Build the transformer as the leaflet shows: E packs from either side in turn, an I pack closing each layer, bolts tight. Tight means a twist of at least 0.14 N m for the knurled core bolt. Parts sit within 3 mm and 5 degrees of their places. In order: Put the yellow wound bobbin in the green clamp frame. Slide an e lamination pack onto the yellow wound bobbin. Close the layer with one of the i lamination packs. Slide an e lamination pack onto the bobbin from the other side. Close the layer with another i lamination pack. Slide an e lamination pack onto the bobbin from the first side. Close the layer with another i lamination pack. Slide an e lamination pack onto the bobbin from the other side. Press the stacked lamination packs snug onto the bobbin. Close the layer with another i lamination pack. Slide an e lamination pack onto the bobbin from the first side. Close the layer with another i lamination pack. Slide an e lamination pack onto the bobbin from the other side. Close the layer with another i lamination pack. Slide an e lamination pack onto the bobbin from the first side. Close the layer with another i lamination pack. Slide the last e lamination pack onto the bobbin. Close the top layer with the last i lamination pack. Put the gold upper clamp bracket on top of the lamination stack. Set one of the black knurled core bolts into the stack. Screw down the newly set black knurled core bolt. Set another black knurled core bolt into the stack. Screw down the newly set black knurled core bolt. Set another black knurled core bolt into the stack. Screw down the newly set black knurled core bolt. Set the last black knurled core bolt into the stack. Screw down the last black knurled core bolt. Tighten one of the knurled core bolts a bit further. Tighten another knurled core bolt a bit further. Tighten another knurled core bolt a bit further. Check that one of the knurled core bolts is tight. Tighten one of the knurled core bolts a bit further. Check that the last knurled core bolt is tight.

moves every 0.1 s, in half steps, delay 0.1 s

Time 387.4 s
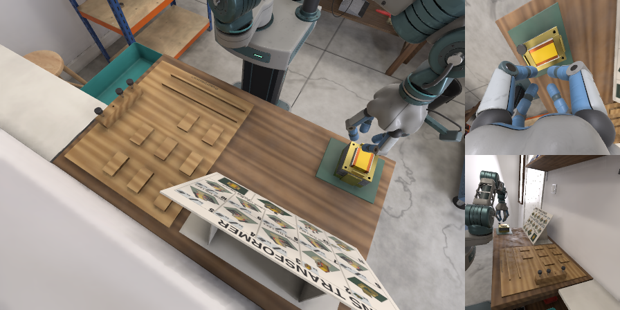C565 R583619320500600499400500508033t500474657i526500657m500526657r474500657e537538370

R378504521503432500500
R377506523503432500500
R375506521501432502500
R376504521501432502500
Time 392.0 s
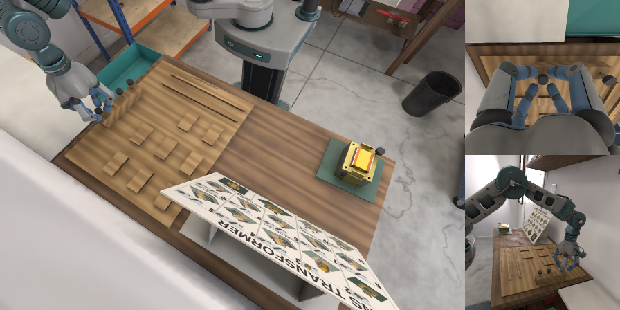C565 R402634350500600500597500524030t500475657i524500657m500525657r475500657e445542402

Rt500504500i495500500m500496500r504500500
Rt500504500i495500500m500496500r504500500
Rt500504500i495500500m500496500r504500500
Rt500504500i499500500m500495500r499500500
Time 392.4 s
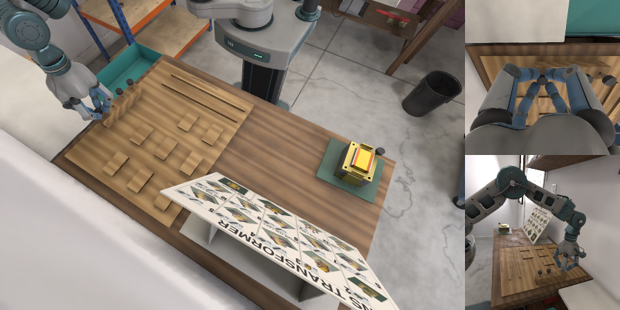C565 R402634350500600500597500524020t500481657i518500658m500520657r480500657e445542402

Rt500503499i494500497m500495498r505500498
Rt500508496i485500492m500486493r515500493
Rt500513492i477500486m500478486r523500487
Rt500514492i476500486m500477486r523500487
hold
Ri477500487
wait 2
R500492500
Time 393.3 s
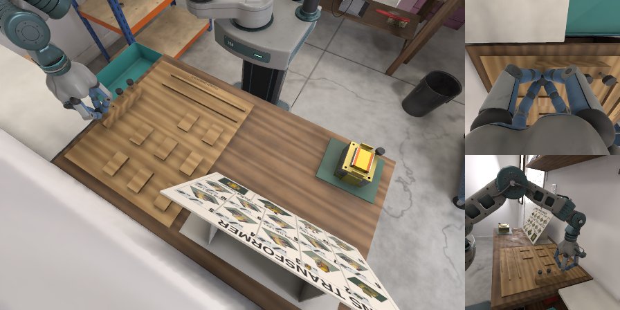C565 R402634350500600500597500524015t500483656i516500657m500517657r482500657e445542402

R500482500
R500466500
R504450499500498500500
R522442495500494500500
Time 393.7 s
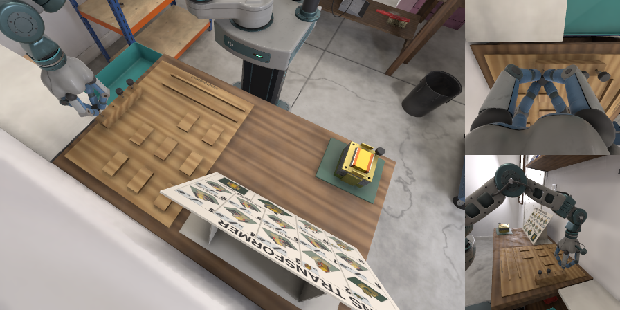C565 R402628350500600500597500524015t500483656i516500657m500517657r482500657e445540403

R545444489500488500500
R575456481500480500500e539474510
R599468476502472499500e546476509
R612480473502468499500
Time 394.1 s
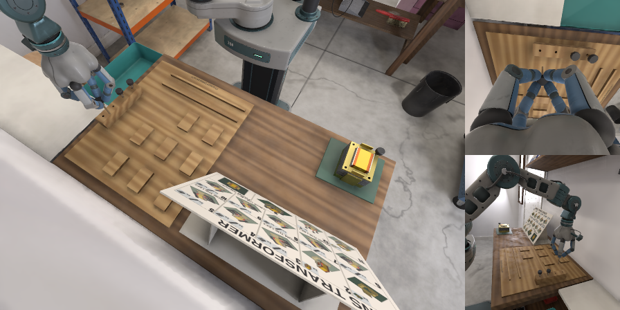C565 R414618347500600499594501535015t500483656i516500657m500517657r482500657e452534405

R619488468500468500500
R620492467500468500500
R618492471502466499500
R618492471502466499500
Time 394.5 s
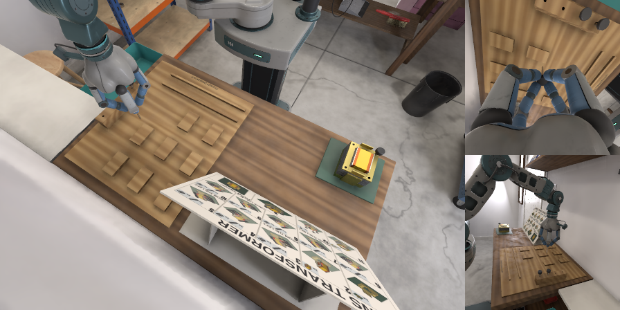C565 R440615341499600500582501557015t500483656i516500657m500517657r482500657e463529406

R618492471500468497500
R618490471500468497500
R618488471500468500500
R620490470500466500500
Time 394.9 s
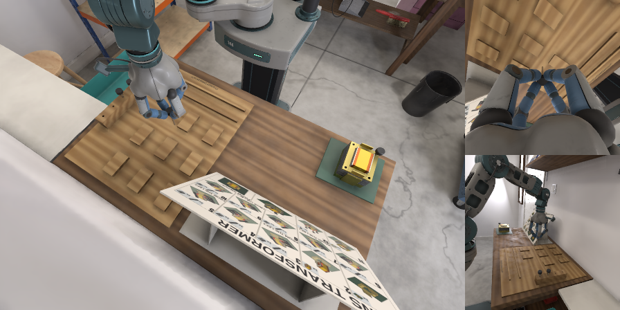C565 R465613335500600500566500575015t500483656i516500657m500517657r482500657e473526403

R620490470502466499500e540508476
R617492470502468499500
R615494471499468498500
R619494468499466498500
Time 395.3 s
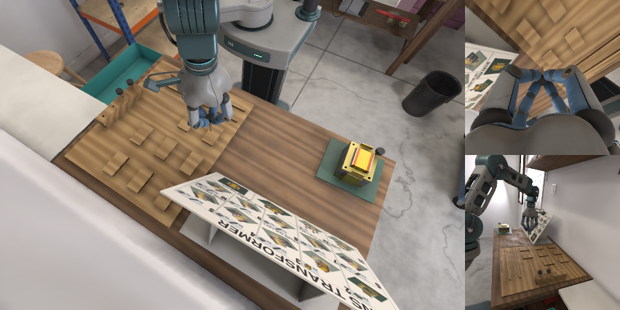C565 R491611328500600500546500589015t500483656i516500657m500517657r482500657e482527398

R617494470500468500500
R615494471500468500500
R615494471499468498500
R617492470499466498500
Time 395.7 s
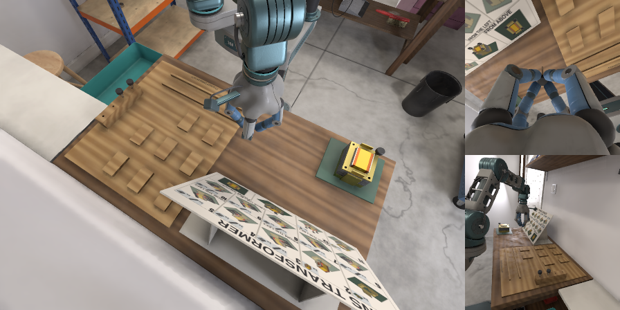C565 R520610321500600500519500598015t500483656i516500657m500517657r482500657e496529387

R618492471500466500500
R620492470500468500500
R618490468500468500500e571532451
R617490470499468498500
